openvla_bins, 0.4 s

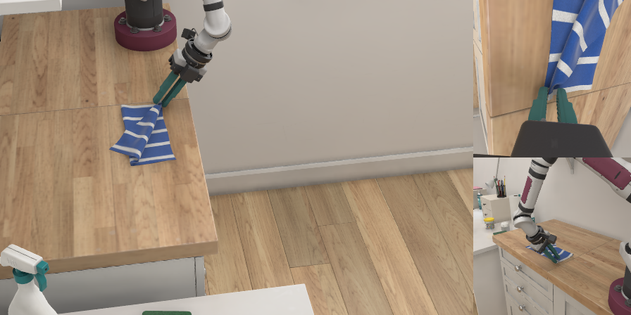R -182 -140 1912, -58 66 48, -80 -32 -51, 12. Camera 1966, 0 -77 -63

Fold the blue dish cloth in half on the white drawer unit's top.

131 120 116 123 155 128 77
